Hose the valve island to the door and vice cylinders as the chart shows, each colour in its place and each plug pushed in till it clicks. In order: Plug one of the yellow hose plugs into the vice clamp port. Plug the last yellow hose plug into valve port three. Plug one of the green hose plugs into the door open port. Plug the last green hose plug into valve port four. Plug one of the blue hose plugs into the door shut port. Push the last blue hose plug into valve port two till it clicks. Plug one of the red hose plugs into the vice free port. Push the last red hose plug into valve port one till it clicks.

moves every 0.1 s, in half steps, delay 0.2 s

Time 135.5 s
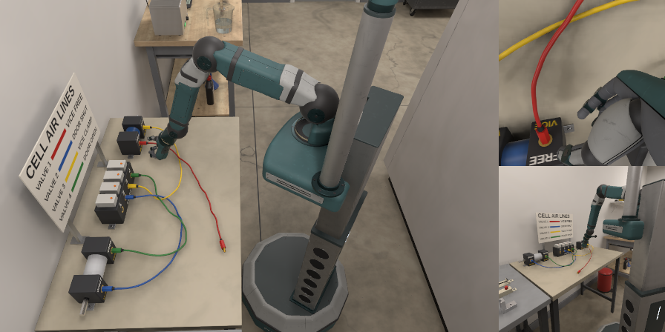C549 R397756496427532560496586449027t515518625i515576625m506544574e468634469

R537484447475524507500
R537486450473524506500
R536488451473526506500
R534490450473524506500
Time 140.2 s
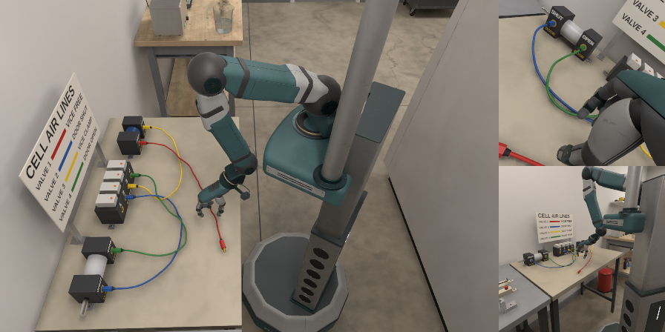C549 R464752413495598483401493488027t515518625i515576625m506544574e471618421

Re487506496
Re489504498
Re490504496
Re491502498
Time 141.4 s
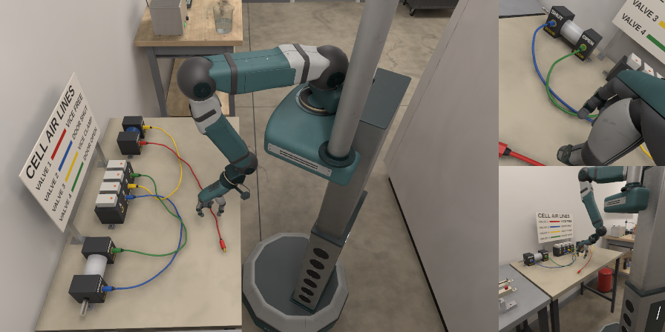C549 R464752413495598483401493488027t515518625i515576625m506544574e466620420

hold
R501500499
R507504493496504499500
R513510485490508496500
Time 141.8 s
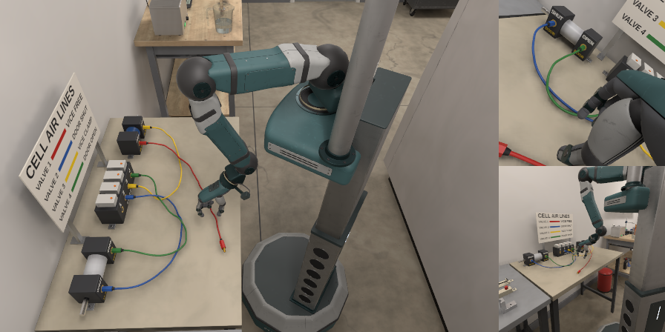C549 R464752413495598483401493488027t515518625i515576625m506544574e466620419

R523518475484510494500
R529526467477514493500
R532538464475516491500
R529546464478514491500
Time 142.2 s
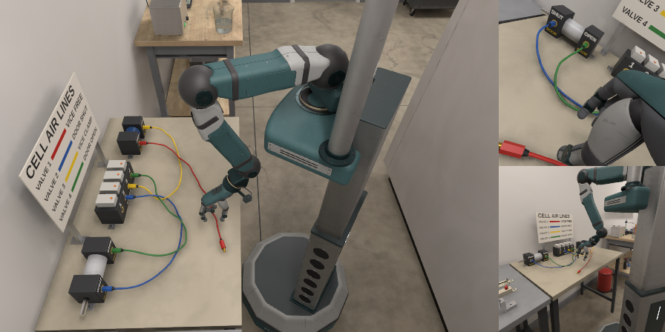C549 R468755409497597474400496495027t515518625i515576625m506544574e466623416

R521544476484508494500
R511534488
R504518496
R503504500499500499500
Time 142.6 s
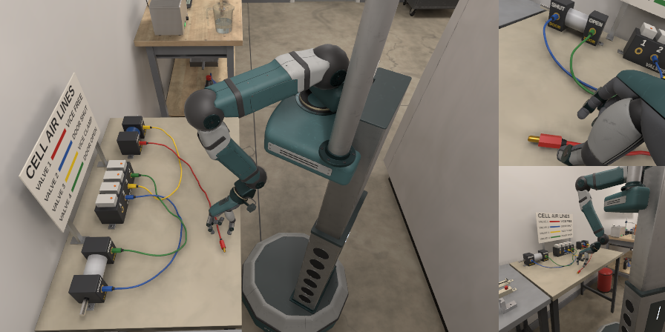C549 R473763402499592462400501503027t515518625i515576625m506544574e469635410

hold
hold
R498512493500498500500t500507500i500495500
R498524485500496500500
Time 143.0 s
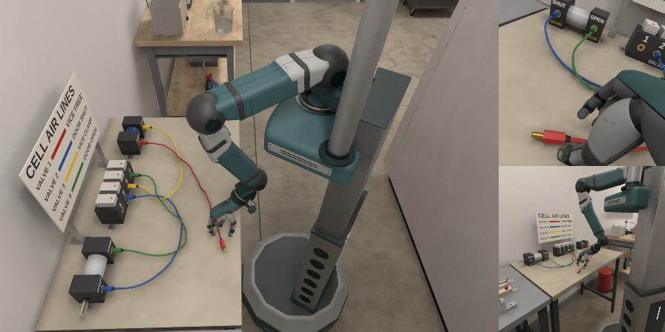C549 R473766402500592461400501504027t515518625i515576625m506544574e470637409

R501530484500496500500t500507500i500495500
R501530490500496500500t500506500i500495500
R500524494t500505500i500495500
R501516499t500505500i500495500
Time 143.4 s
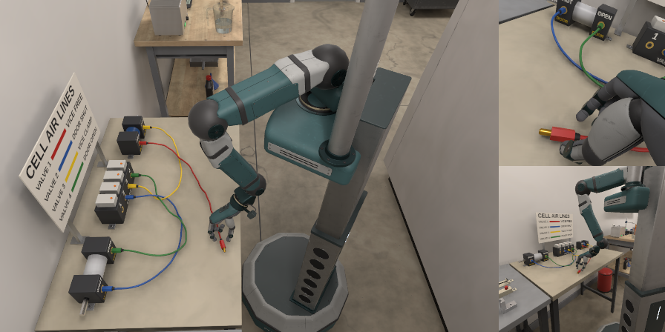C549 R473770399501592461400501501018t515524625i515572625m506544574e471641407

Rt500505500i500495500
R500502500t500505500i500495500
Rt500505500i500495500
Rt499506500i500494500
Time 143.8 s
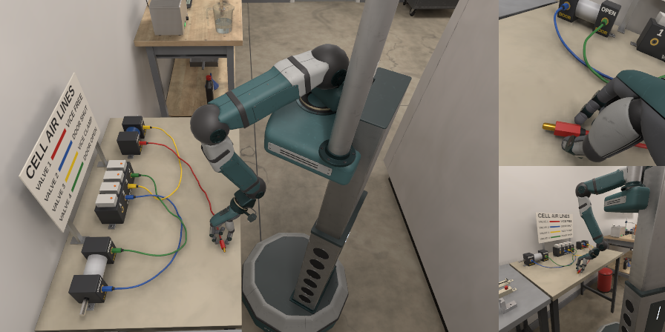C549 R473774398501592461400501500009t515531625i516565626m506544574e472644407

Rt500503499i500498499
Rt500512496i501489497m500500499
Rt501521491i503481492m500500497
Rt502527489i504475490
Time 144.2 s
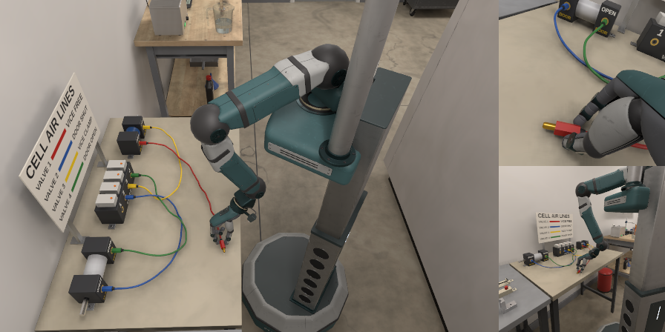C549 R473774398501592461400501500006t516532625i515562626m506544574e472644407

Rt502522491i504478491m500500497
Rt501513496i499486495m500500497
Rt504510497i492488495m500500497
Rt506513496i499485494m500500497
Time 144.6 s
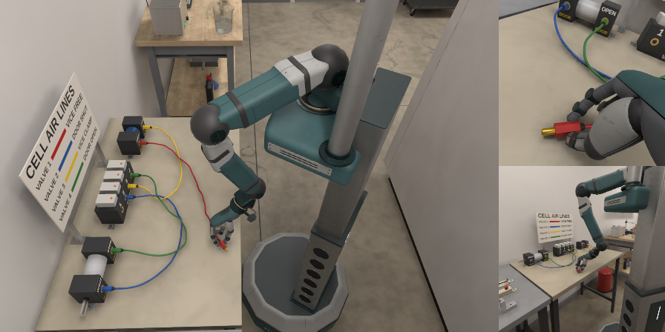C549 R473774398501592461400501500001t513536623i523560626m506544571e472644407

Rt505516494i502483493m500500497
Rt502512496i501489496m500500497
Rt501511496i501490497m500500497
Rm500500497
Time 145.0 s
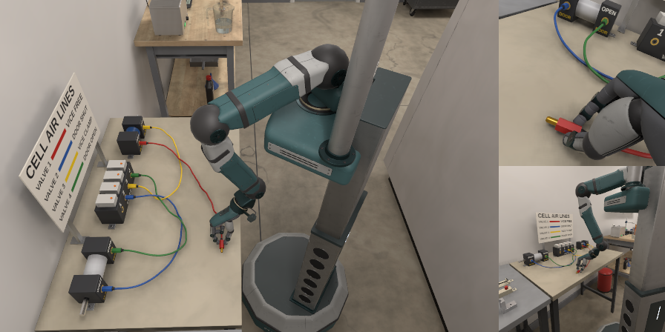C549 R473774398501592461400501500003t517534624i516561625m506544567e472644407

R499482501500502500500
R494460503499504499500
R483444509495514493500t500510497m500501499
R471436517491524489500
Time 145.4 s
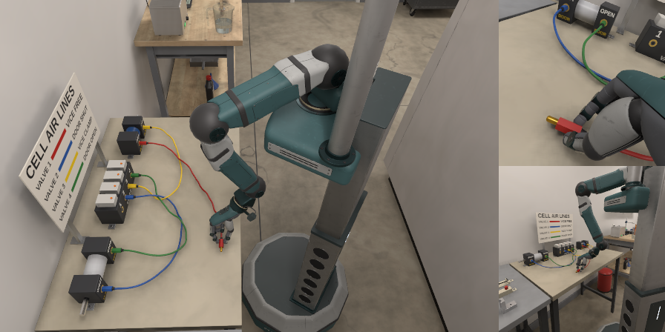C549 R473771399501592460400502501003t517535624i515562625m506544564e472643407

R463444520489528488500m500501499
R459462522489530485500
R459474522489532485500
R459480522488532486500
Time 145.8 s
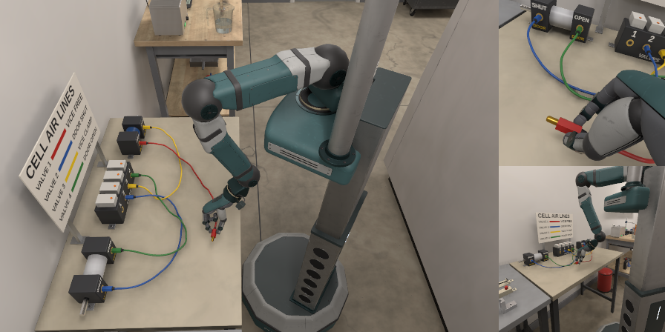C549 R466759402501589454402510518004t516535624i515561625m507545563e468629411

R459486525489532488500
R459490525489530488500
R456492525489532488500
R456494525488532486500
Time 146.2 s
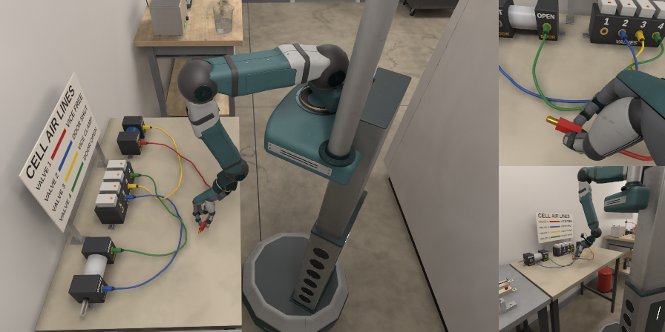C549 R457755406498585447411522539004t516535624i515561625m507545563e466621417

R456496525489532488500
R457498526489532488500
R457498526489532488500
R456500525489532488500t500510497
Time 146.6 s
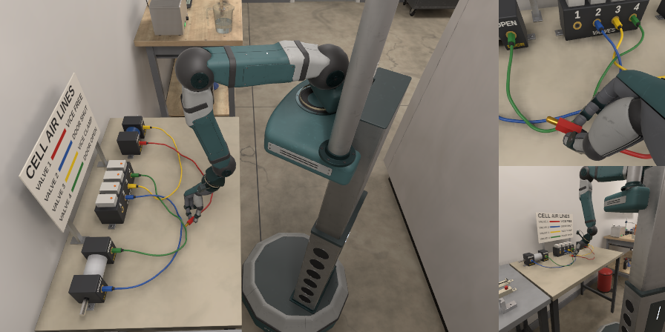C549 R449754410493581441423533555004t516535624i515561625m507545563e465616423

R455502526489532488500
R455502526489532488500
R455502526489532488500
R453504528491532489500
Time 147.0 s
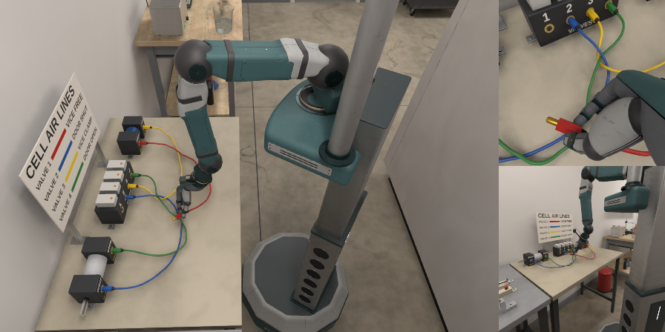C549 R438754415485576437444547569004t516535624i515561625m507545563e464614429

R453504528491532489500
R452504527491532489500
R450506525491532489500t500513496i502486495
R450508525491532489500t501515495i503484494
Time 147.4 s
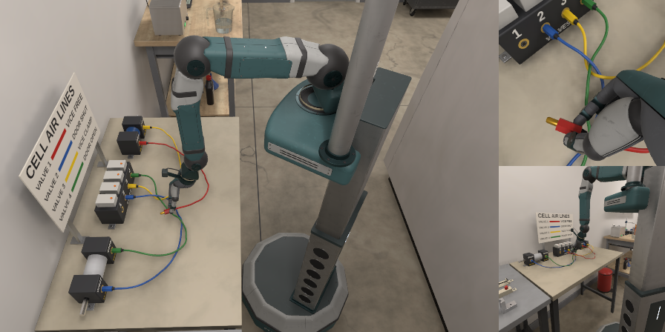C549 R427755420476572436467556576004t516535624i515561625m507545563e463614433

R446510527491534489500t501518494i503481493
R442512526491532489500t502521492i504479492
R433524520492526490500t502523491i504477491
R427540515495520493500t502524490i504476490
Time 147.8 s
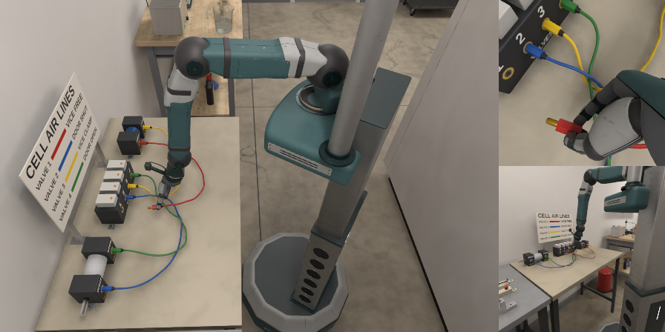C549 R415757425466570438491563577003t515535624i516561625m507545563e462617436

R430538509497512497500
R437526505t503524490
R456512504
R477502501t508523491i497477489
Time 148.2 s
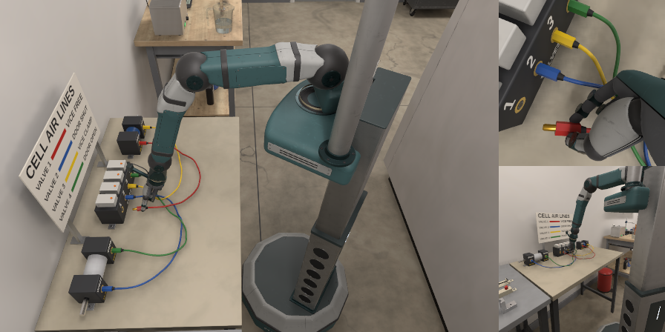C549 R400764427461570440503566575002t513536623i523560625m507545563e461628438

R489498501t509521492i496478490
R493500502t509514496i496485494
R496500502500502500500t508510497i498490496
R497500500
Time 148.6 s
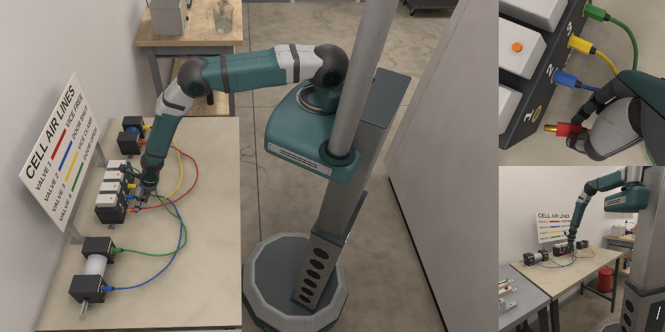C549 R395765427461570440503566575003t514535624i520560625m507545563e461633439

Ri500491497
Rt501511497
hold
hold
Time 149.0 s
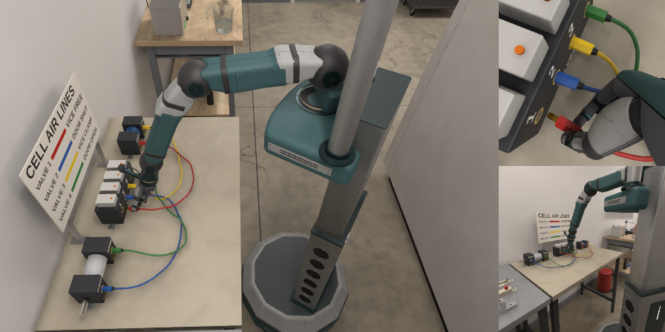C549 R394765427461570440504566575004t519534624i516561625m507545563e461634439

R497500500502492504500t499511497
R494500500505486510500
R494500500505484512500
R493500499505484510500
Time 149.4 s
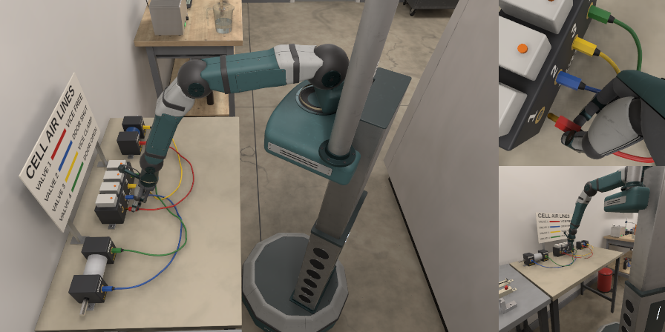C549 R394765427461570440500565576004t519534624i515561625m507545563e461634439

R492500500503490506500
R492498500
R494498500
R494500500
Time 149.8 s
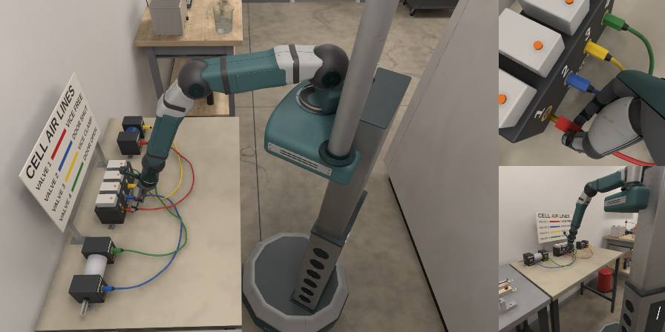C549 R392765427463569438489563577004t518534624i515561625m507545563e461635439

Rt499510497i502489497
hold
hold
R494496497500502497500
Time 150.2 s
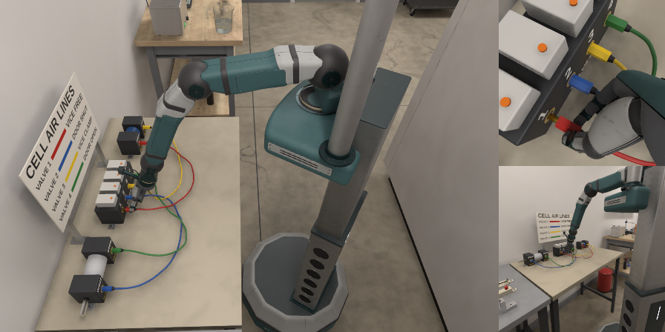C549 R391765427463569438489563577004t518535624i516561625m507545563e462635439

R490496496498504496500
R487496496497504500500t499511496i502487495
R487498496497506506500t499514495i502485494
R490498496495510512500t501516494i503482493
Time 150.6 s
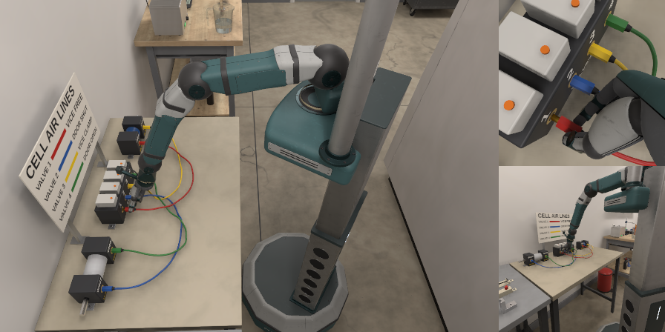C549 R391765426463570439492563577004t517535624i516561625m507545563e462636439

R491500498492512515500t503519493i504481493
R491498498495508512500t504521492i504478491
Rt503523491i504475490
hold
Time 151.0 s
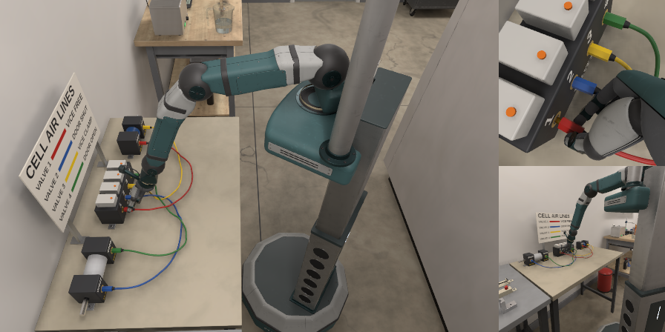C549 R389765426454564439492566575003t515535624i516561625m507545563e462636439

Rt503523491
Rt503522491i501474489
hold
R494496497500500500500t502512496i500485495
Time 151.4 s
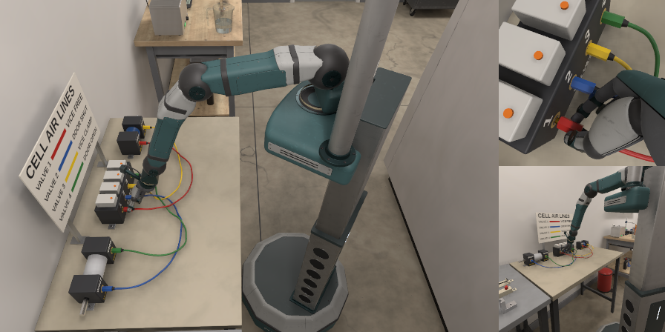C549 R389765426453564439493566575002t516537624i520562626m507545563e462636439

R500498497t501501500i502498500
R503498497499502499500t501498500i502502500
Rt500496500i501504500
R506502500499502499500i501503500
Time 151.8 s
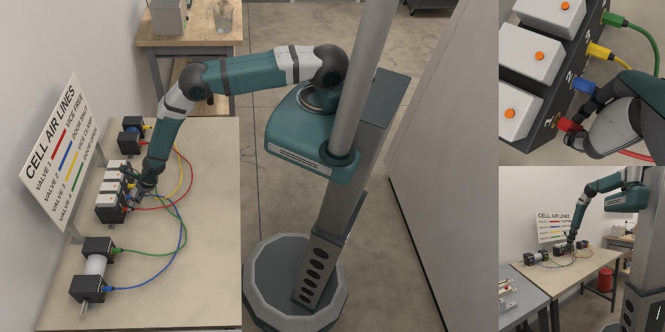C549 R389765426453564439493566575004t516535624i519563626m507545563e462636439

R514506502497506500500
R519506503496508502500i501501500
R517506505497508503500t500498500m500499502
R513506504t500497500i498499499m500499505
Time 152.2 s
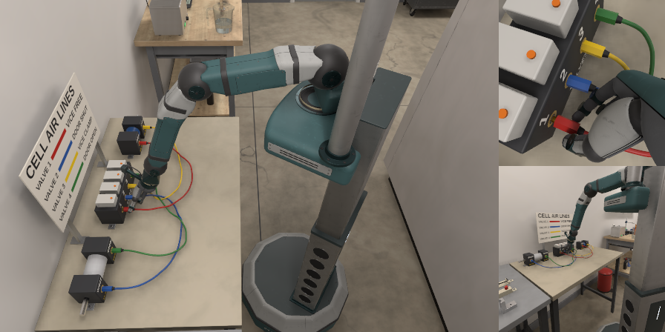C549 R391765426451563440496567574009t516532624i520566626m507545563e462636439

R509504502499502501500t499497500i496500499m500499506
R504502501499502499500m500500506
R503500500i495501500m500500506
Ri496501500m500500505
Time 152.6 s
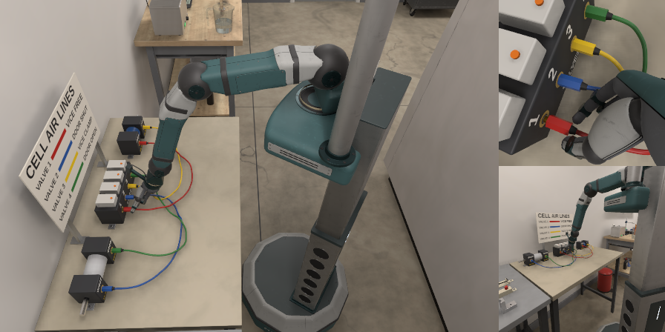C549 R393766427449562440497568573010t516529624i518564625m507544568e462635439

Rt500504500i498498500m500500504
R501502499i500496500
Rt500504500
Rt500504500i501496500
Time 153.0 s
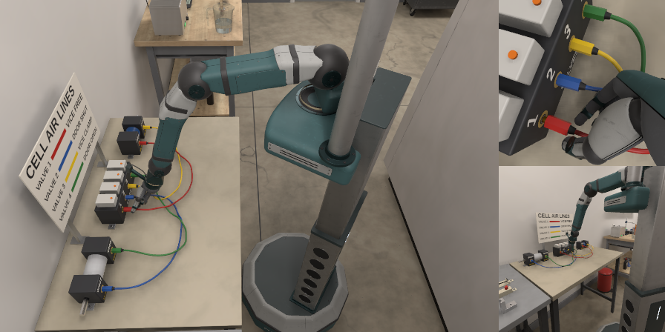C549 R393766427449562441498568573009t515530624i515564625m507544574e462635439

Ri501496500
Rt500503500i501496500
Rt500504500i500496500
R501500501i500496500
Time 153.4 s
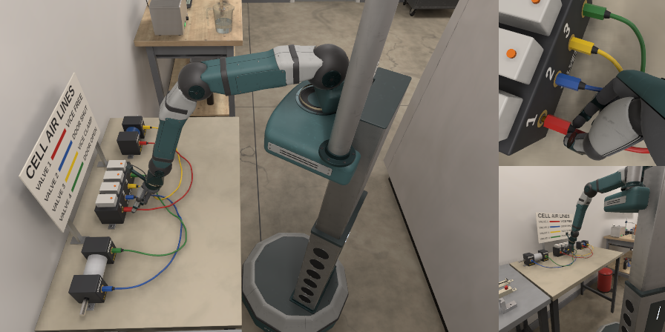C549 R393766427449562441498568573002t515535624i516559625m507544574e462636439

Rt500499500i500496500
Rt500504498i501496498m500500499
Rt501510497i502490497m500500497
Rt501513496i502489496
Rt501513496m500500497
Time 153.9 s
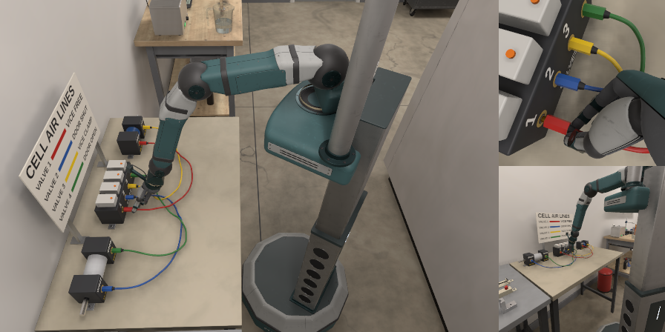C549 R393766427449562441498568573000t515535624i516556626m507544574e462636439

Ri502488495m500500497
R496496499500502497500t501513496m500500497
R491494498498504493500m500500497
R487492496498504493500t501514496i502487495m500500497
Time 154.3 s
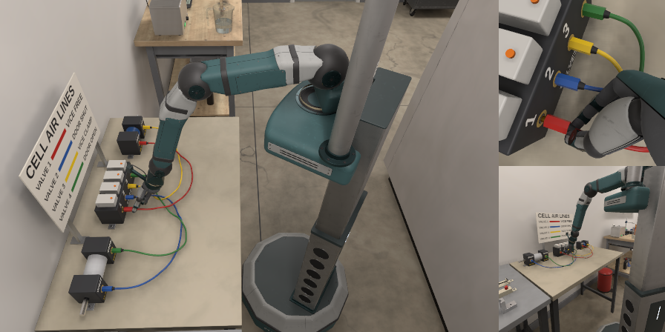C549 R393766427449562441498568573000t516537624i516555625m507544570e462636439

R484494497t501515495i502485494m500500497
R480496498t502517494i503482493m500500497
R477496498t503518493i504481492m500500497
R474494499i504480492m500500497
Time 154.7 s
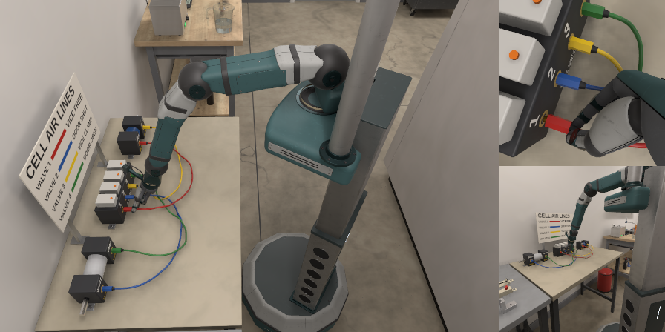C549 R393766426451564441503569572000t514539624i516556625m507544567e462635438

R469490496i501479491m500501498
R459484495i495482492
Ri496485493
Ri501483492
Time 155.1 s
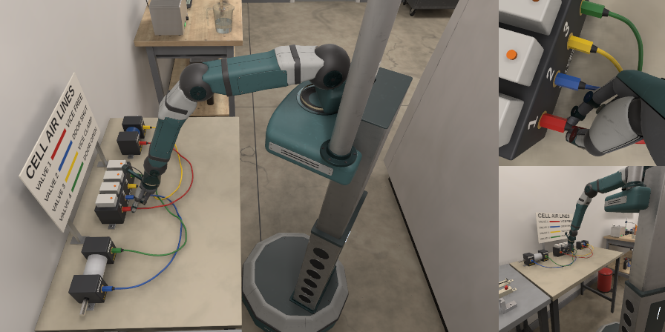C549 R393766427451565441505569572000t515540624i524552625m507545563e462636438

hold
Ri499483492
hold
R479494497
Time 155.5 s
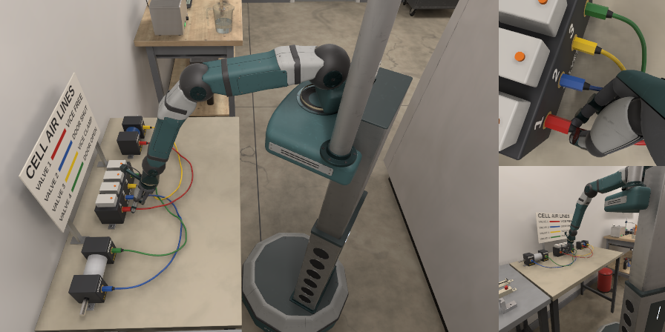C549 R391766426451565441504569572000t510541623i518554625m507545563e462636438

R490496499
R506498500
R508500500
hold
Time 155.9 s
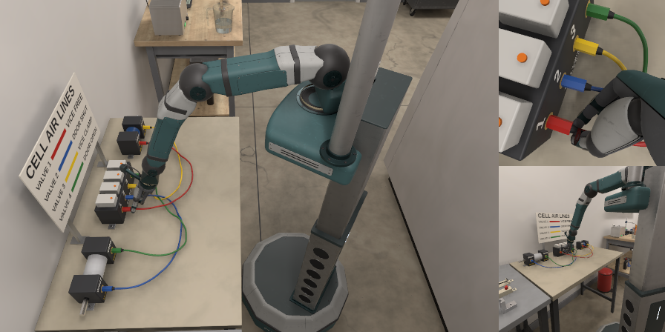C549 R391765426451564441504569572000t509541623i516555625m507545563e462636438

R504498501500500500500
hold
hold
R500498500t505513495i503486494m500499501
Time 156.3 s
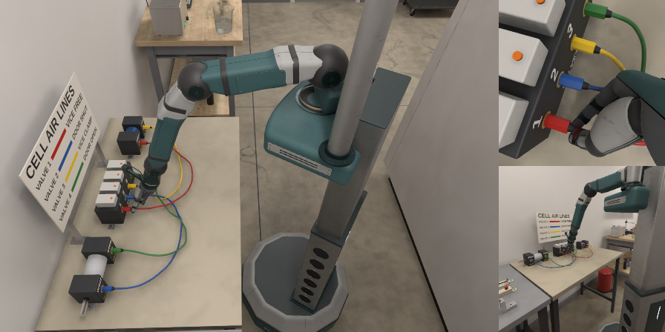C549 R392766426450564441503569572000t512540623i517555625m507545563e462636438

R499496499t504501499i501497498m500501504
R499496499t503491501i498508500m500499509
Rt502488501i498510500m500498509
R501496501t502488501i497510500m500498506
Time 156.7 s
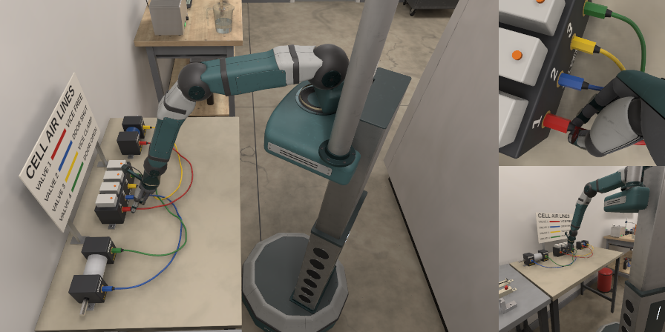C549 R392766426450564441503569572000t513540623i518556625m507545564e462636438

R507496501t501494500i499506500m499499503
R513490506t500498500i499502500m499500502
R519482512500502500500
R516484512i500499500
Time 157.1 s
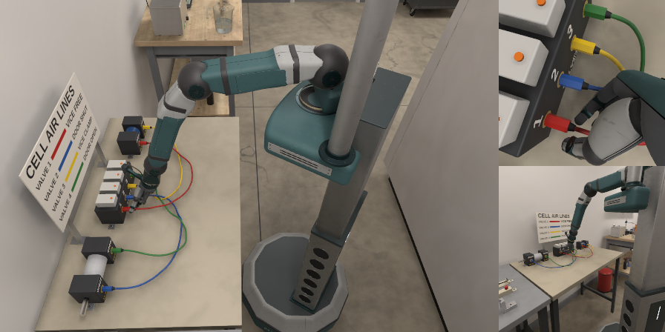C549 R392765426450564441503569572012t515528624i515566625m507543573e462635438

hold
hold
R513480504t500497500i500503500
R527458508500502500500
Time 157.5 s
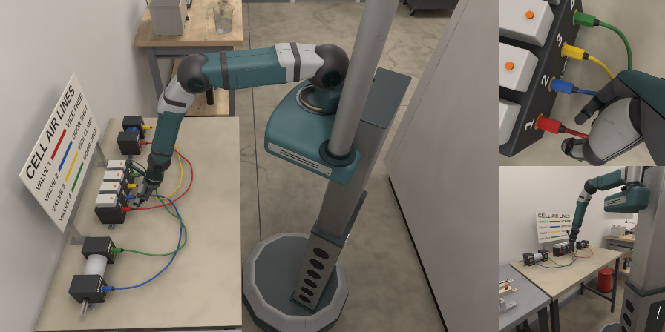C549 R395762428450564442504569572012t515528624i515566625m506543574e461630439

R546438512t500498500
R564426512
R577424510
R584428506
